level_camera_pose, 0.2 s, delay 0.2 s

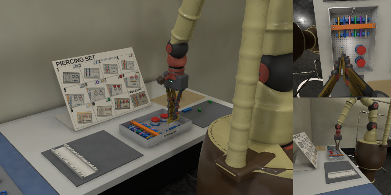R 119 538 1152, 0 100 0, -67 0 74, 1. Base. Camera 605, 1 37 93, 100 -2 0
R530635538500600500433500574001 B500500500

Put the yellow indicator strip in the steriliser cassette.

R530635538500600500433500574000
